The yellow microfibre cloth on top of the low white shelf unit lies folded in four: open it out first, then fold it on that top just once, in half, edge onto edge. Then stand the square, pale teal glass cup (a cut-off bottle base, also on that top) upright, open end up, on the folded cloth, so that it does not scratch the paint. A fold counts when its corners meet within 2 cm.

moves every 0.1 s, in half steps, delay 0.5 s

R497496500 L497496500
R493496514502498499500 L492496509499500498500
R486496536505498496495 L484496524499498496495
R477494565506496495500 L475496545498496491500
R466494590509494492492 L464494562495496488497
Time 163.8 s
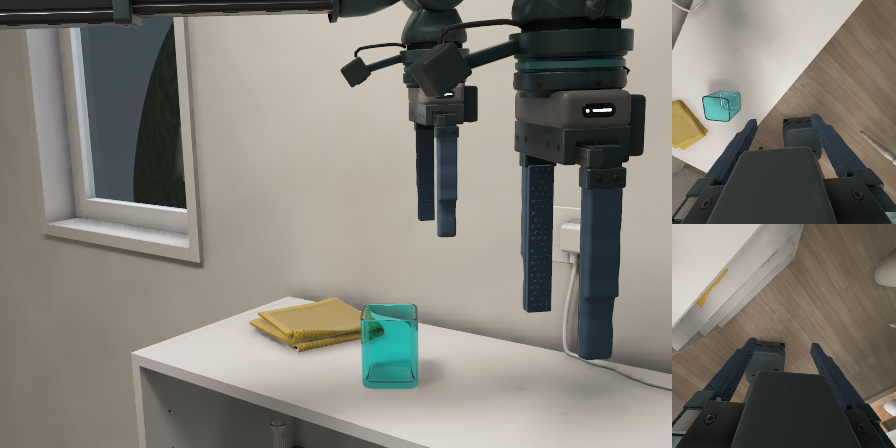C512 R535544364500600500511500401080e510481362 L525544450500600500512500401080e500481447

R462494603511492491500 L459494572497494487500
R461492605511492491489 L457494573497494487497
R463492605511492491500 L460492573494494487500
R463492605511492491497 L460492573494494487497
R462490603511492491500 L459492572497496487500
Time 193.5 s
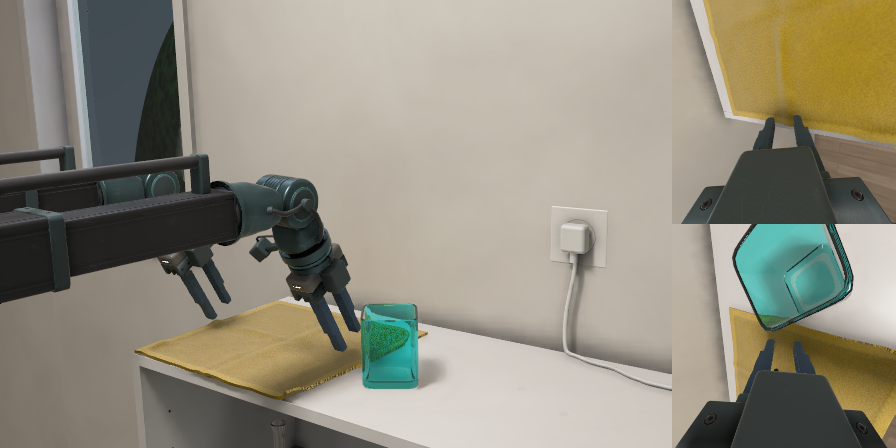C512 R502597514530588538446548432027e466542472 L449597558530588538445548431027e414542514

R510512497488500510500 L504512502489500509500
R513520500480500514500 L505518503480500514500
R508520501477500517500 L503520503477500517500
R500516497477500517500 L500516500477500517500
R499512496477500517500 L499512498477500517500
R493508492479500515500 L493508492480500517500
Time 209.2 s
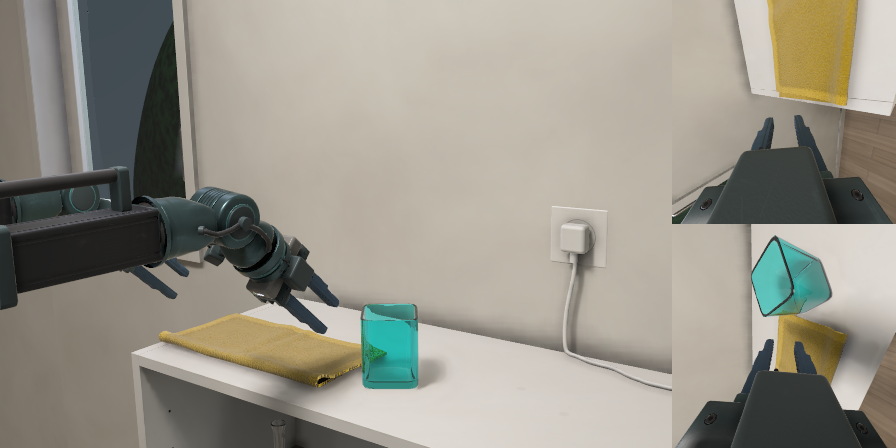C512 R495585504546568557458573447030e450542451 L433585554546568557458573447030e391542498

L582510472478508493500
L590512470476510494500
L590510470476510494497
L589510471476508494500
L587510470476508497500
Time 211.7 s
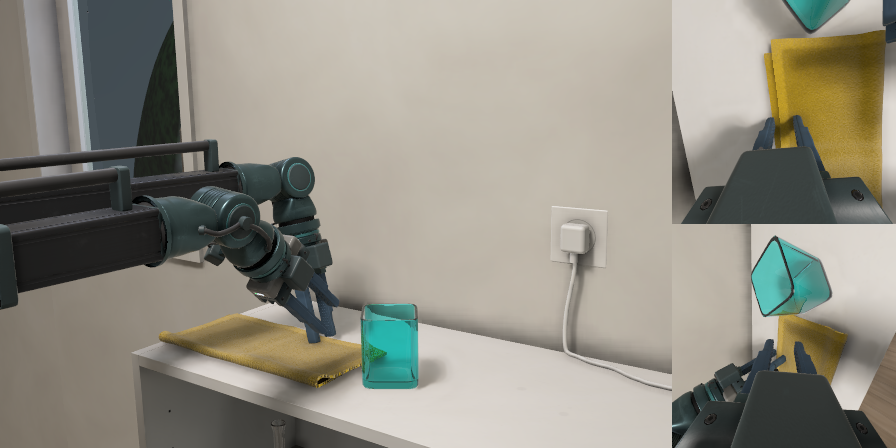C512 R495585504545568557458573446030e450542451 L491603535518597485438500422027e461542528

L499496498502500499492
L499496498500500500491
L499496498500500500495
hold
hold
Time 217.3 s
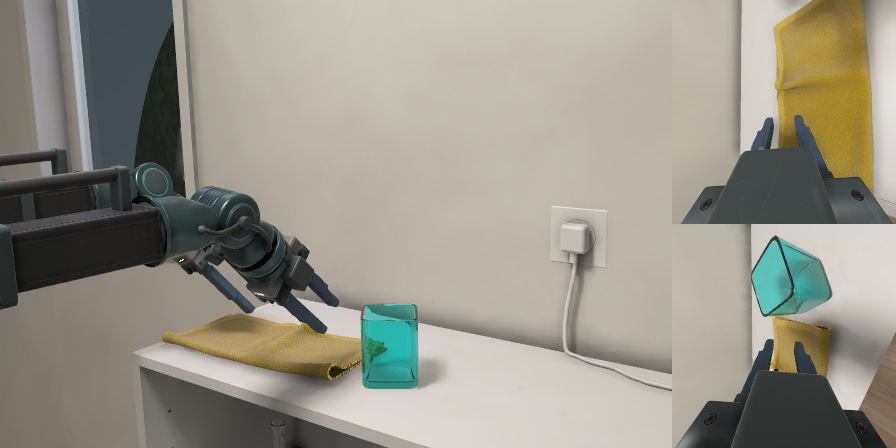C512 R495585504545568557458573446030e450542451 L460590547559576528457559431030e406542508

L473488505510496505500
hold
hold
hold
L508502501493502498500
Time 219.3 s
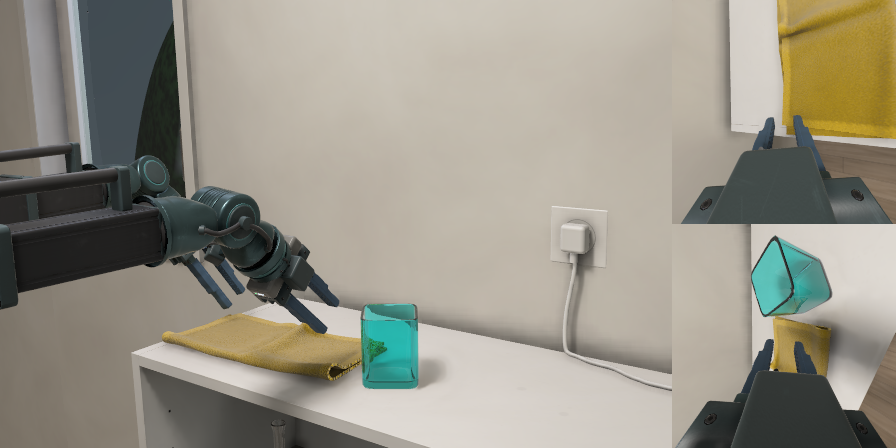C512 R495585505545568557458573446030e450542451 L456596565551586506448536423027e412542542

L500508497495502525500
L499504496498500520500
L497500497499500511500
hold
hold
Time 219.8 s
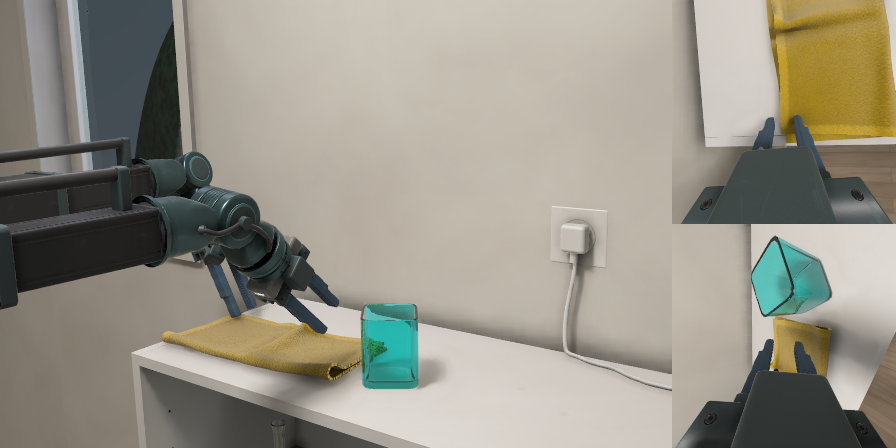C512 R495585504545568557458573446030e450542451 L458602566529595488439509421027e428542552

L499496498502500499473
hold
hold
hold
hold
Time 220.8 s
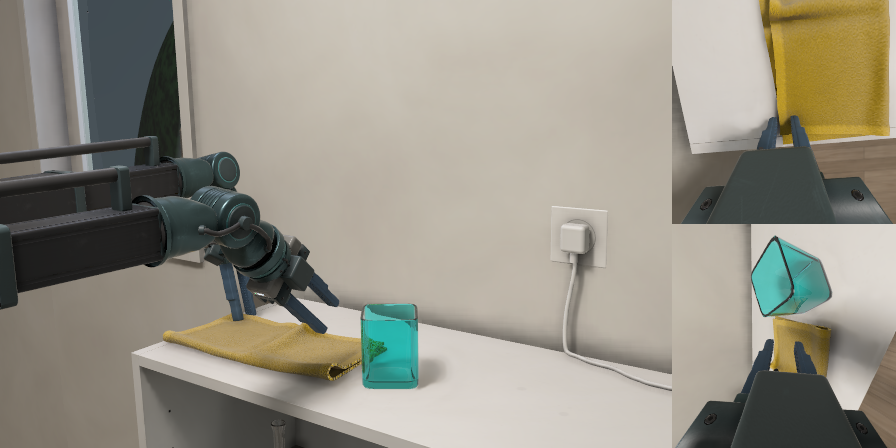C512 R495585504545568557458573446030e450542451 L458604565517598486438500422008e433542553

L499494498512498490500
L499490498520498483500
L497486497526496478500
L493480498530496477500
L489476499527496479500
L483482504514498485500
L480490507499500493500
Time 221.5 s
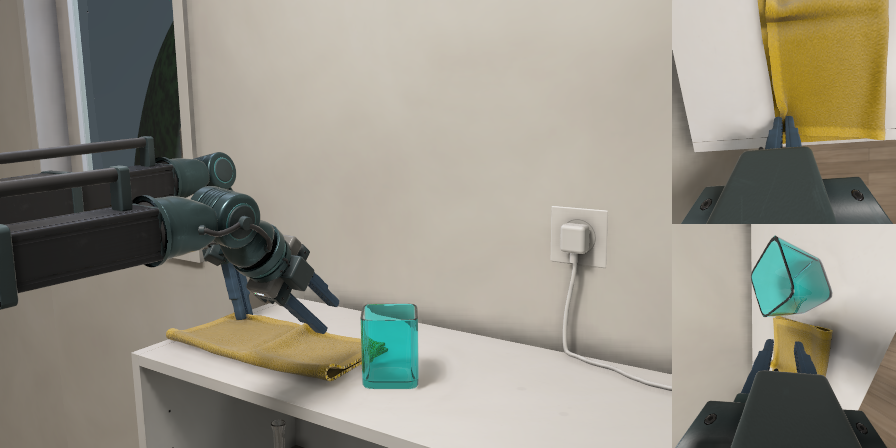C512 R495585504545568557458573446030e450542451 L458603565521597492439507421004e429542548

L485500507486504502500
L494504502474506509500
L500504500469506513500
L499500498469506513500
L499496498475504511500
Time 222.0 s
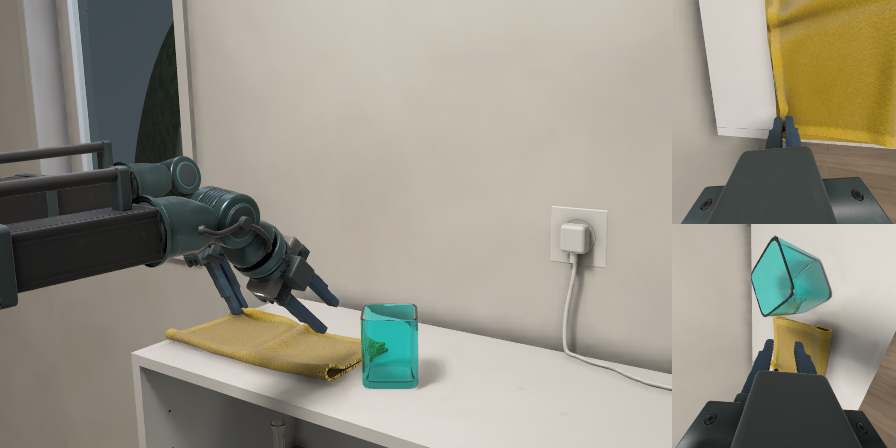C512 R495585504545568557458573446030e450542451 L455600566537592510444531423004e417542539

L497494500482504510500
L497494497490502506500
hold
hold
hold
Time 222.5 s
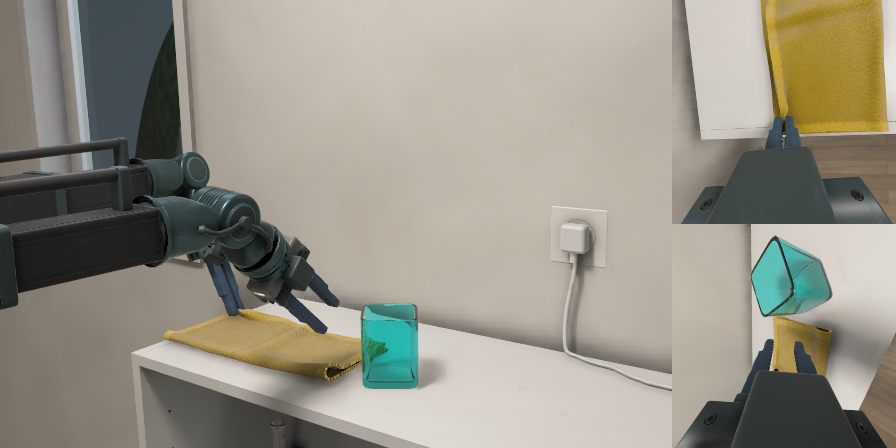C512 R495585505545568557458573446030e450542451 L454602567529595486439507421004e423542555

hold
hold
L499496498500500500526
hold
hold
hold
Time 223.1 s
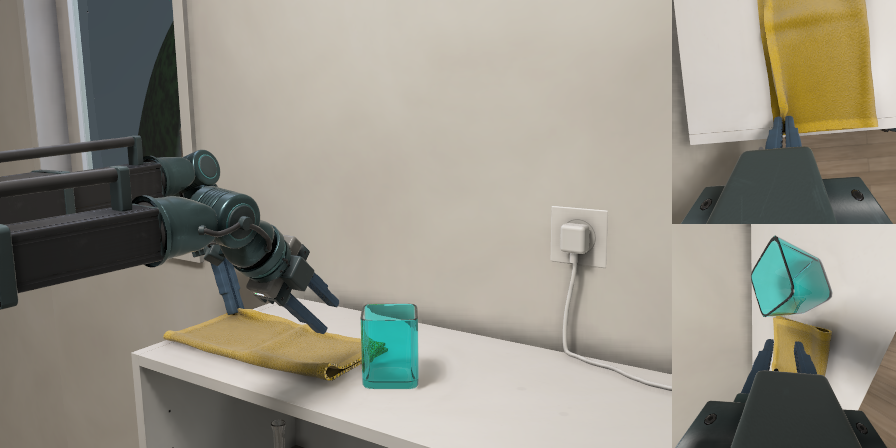C512 R495585505545568557458573446030e450542451 L454602567525595480438500422004e425542558

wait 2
L499492498500500494500
L499488498501498489500
L499480498500498479500
L499472498502498469500
L498466501507494465500
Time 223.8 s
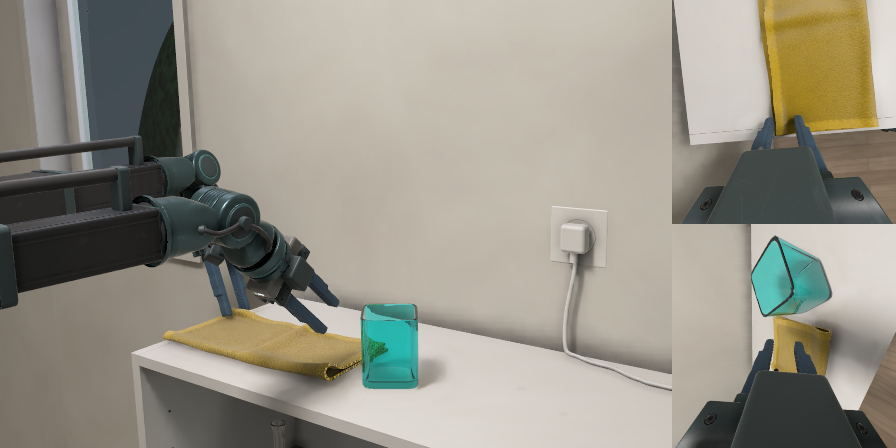C512 R495585505545568557458573446030e450542451 L454602567525595480438500422030e425542558

L499466498514492467500
L493468495521492472500
L488472489529492478500
L480478486532490485500
L472482479535488491500
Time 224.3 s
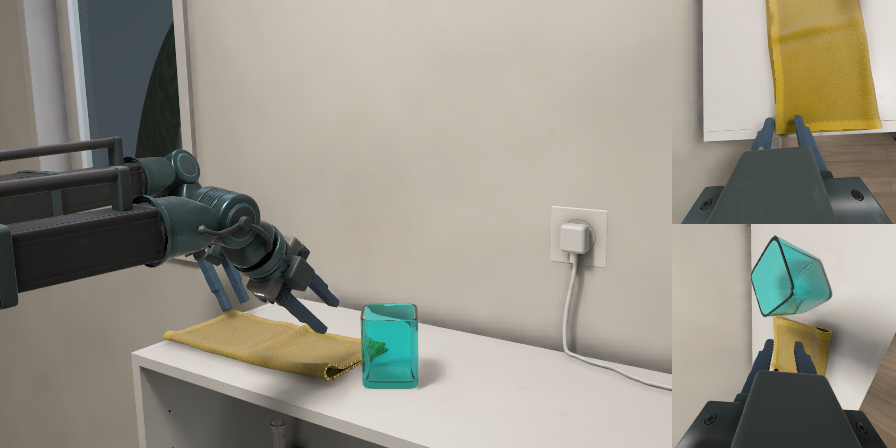C512 R495585505545568557458573446030e450542451 L454597567546587482441515420030e414542556

L466484476536488499500
L462484474535488501500
L462484474535486504500
L462484474535486510500
L462484474533486511500
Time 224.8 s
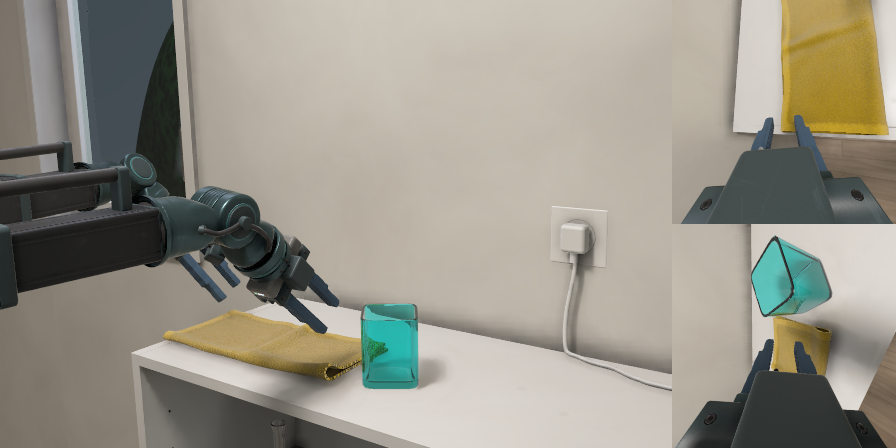C512 R495585504545568557458573446030e450542451 L450592565561578509453545424030e400542537

L462480474533488511500
L468478478529488512500
L477482483522490510500
L485486489514494507500
hold
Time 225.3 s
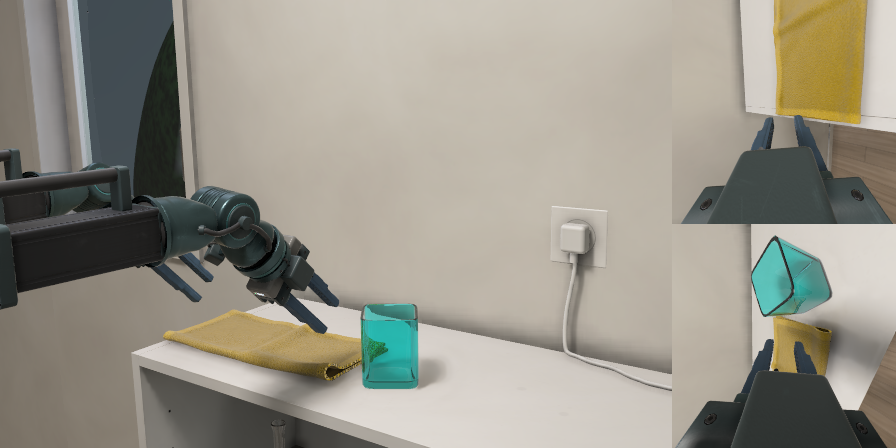C512 R495585505545568557458573446030e450542451 L441588558554573541459566437030e394542511

hold
L499496498500500500500
hold
hold
hold
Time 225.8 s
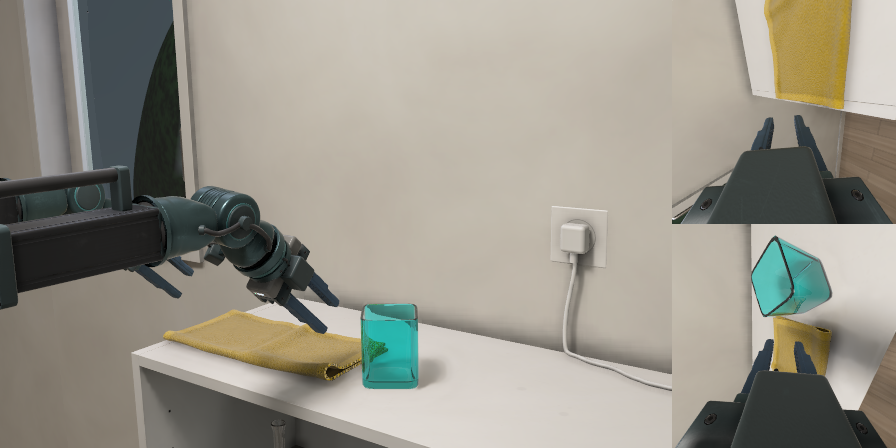C512 R495585505545568557458573446030e450542451 L435585555546568557458573447030e392542499

L498496494
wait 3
R499492498 L497494497
R499482498e500486500 L497482497e500486500
R497464497e500470500 L499464498e500470500
R497450497e497458497 L499450498e499458498
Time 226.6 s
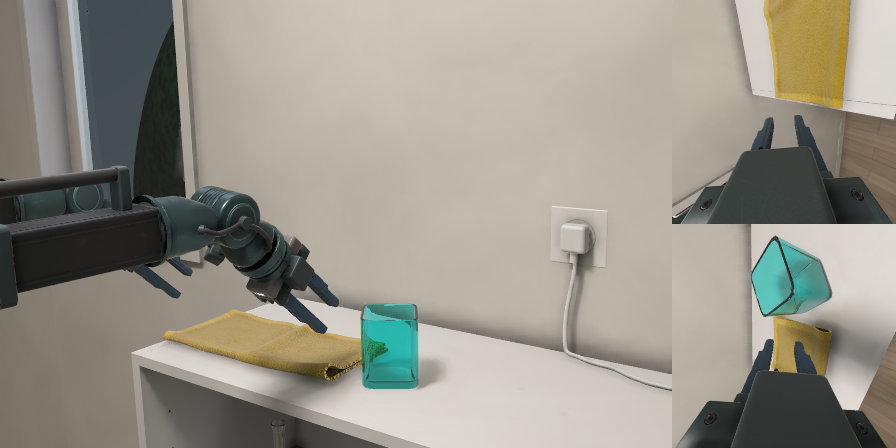C512 R495585504545568557458573446030e450542451 L435585555546568557458573447030e392542498

R497444497e497454497 L497444497e497454497
R499446498e499456498 L497446497e497456497
R499454498e501456502 L499454498e501456502
R500470497e501470502 L499468498e503470503
hold
hold
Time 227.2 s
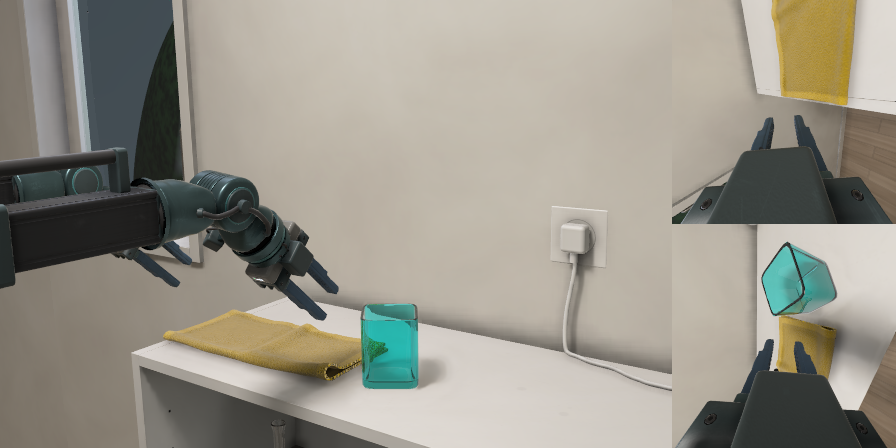C512 R495578505546568558458573447030e449534451 L435578555546568557458573447030e392534498

R497498497
R497496497
hold
R500496497499498498500 L488500505498500501540
R499496496496490495500 L467506523495500504540
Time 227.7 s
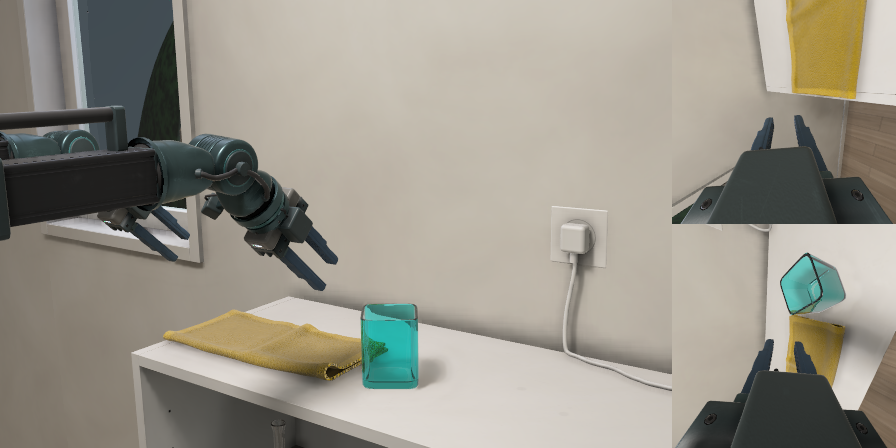C512 R495570505545568557458573446030e450527451 L435570555546568557458573447030e392527499

R499496493494482490504 L459506529495500504540
R502496490491476487500 L476502515498500501540
R504498489489470484506 L493498501500500500535
R504498489487468482500 L499496496
R505498490487468482508
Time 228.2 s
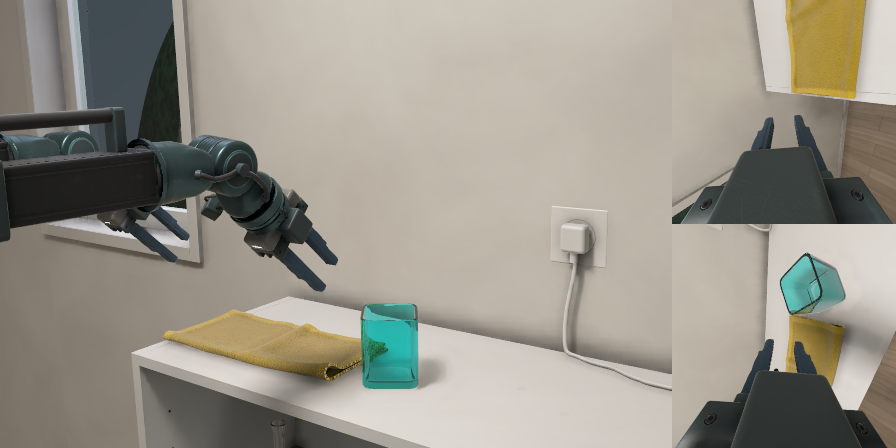C512 R495570504545568557459573445030e450527450 L433571556545569556457572446030e390527501

R505498490487470482500
R505498490490470482500
R503498492490468482500
R503498492489468481500
R505500490489468481500
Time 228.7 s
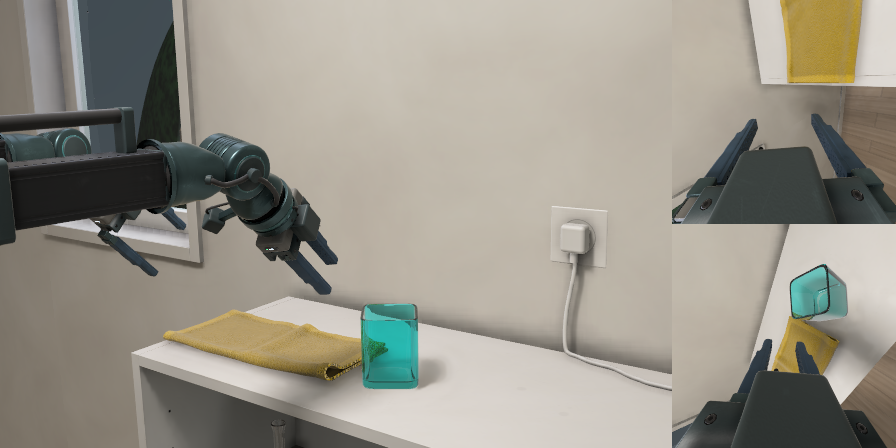C512 R496570502539569561486570430038e454527447 L429572559544571555456571445080e388527503

R506498492490470479503
R505498493490470479500
R505498493492468481500
R506500492492468481500
R506500492492468481500
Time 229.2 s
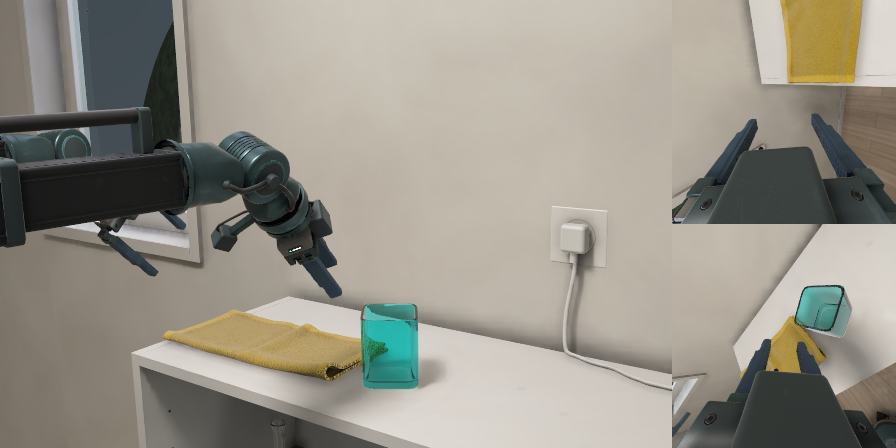C512 R498571501532569564519562424038e460527444 L429572559544571555456571445080e388527503

R506500495492470481500
R506500495490468479500
R506500495493468480500
R509500495493468480500
R509500495493468480500
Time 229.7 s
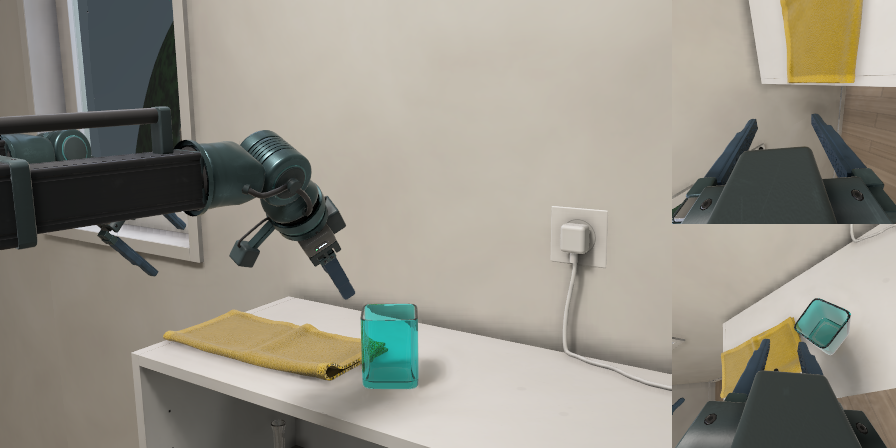C512 R500572499526570566551548429041e465527442 L429572559544571555456571445080e388527503

R509500495493468480500
R507500496494468481500
R509502498494468481500
R510502497494468481500
R509502498494468481500
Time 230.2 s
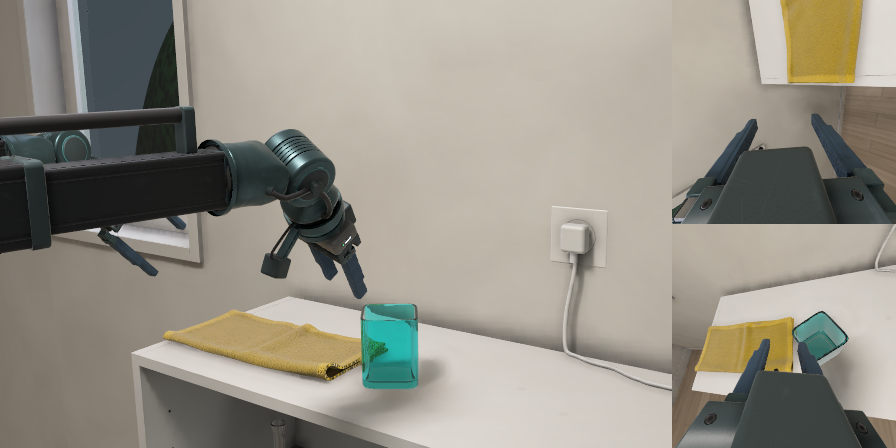C512 R502572499519572567578531446041e472527441 L429572559544571555456571445080e388527503

R509502498494468481500
R509500498496472483500
R506500498497478487500
R503498497498484491500
hold
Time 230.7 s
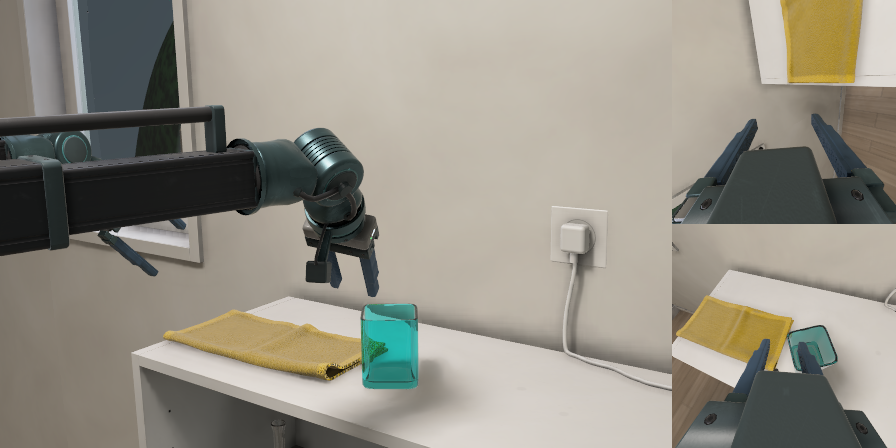C512 R505573498511573567595513471041e479527442 L429572559544571555456571445080e388527503

hold
hold
R497508500493498501500
R497520500484498500500
R498530501474498501500
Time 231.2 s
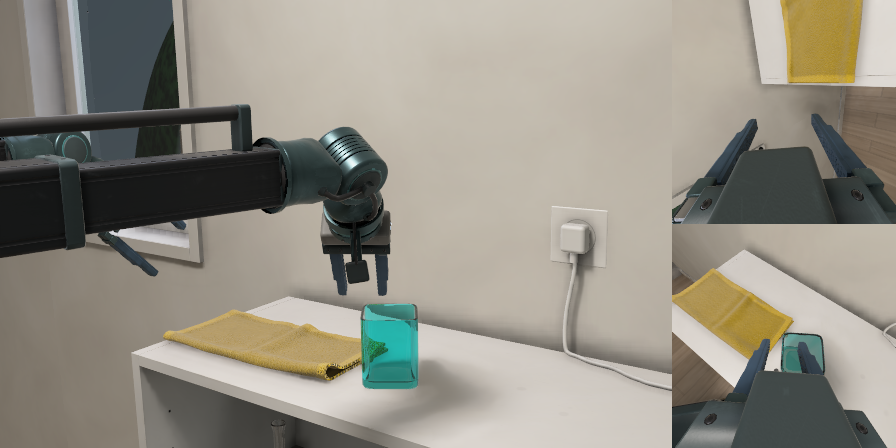C512 R507574498506575566600500492041e484527443 L429572559544571555456571445080e388527503

R497536500469498503500
R499536498464498504500
R499534498463500503500
R497528497463500500500
R499522496466500500500
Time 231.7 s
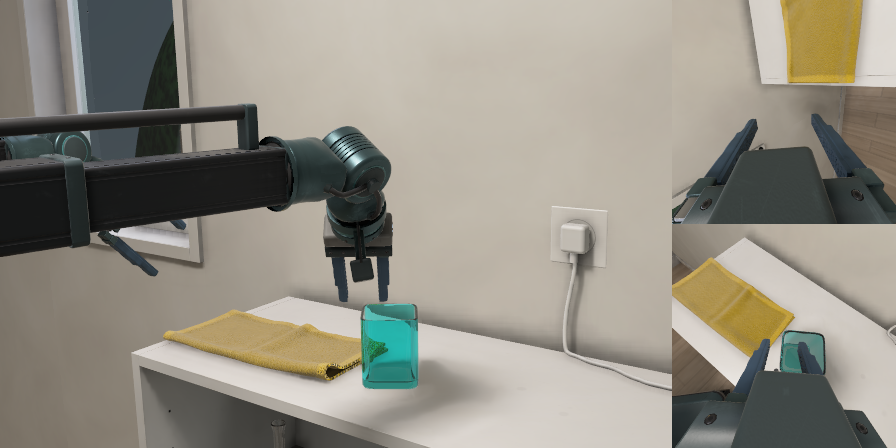C512 R507579499504582557600500493041e485527448 L429572559544571555456571445080e388527503

R497514497472500501500
R499508498479500500500
R499502498489500499500
hold
hold
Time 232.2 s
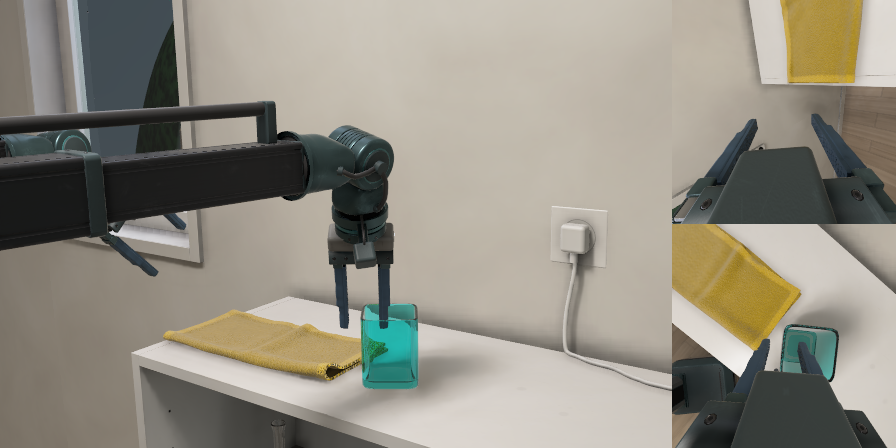C512 R507588499501596527600500494041e488527466 L429572559544571555456571445080e388527503

R497496497500500500460
hold
hold
hold
hold
hold
